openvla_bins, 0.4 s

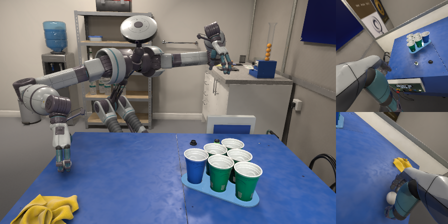R -430 216 1014, -2 94 33, 28 33 -90, 60, tips 21 18 153, 30 98 154, 6 98 154. L 305 -258 1446, -3 94 34, -49 -31 82, 119, tips 21 14 152, 30 -130 154, 6 -130 154. Camera 579, 2 -94 -33

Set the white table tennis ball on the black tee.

128 129 129 128 128 128 111 128 133 128 127 124 128 128 124 128 128 128 128 128 128 128 255 128 128 128 128 128 128 128 128 128
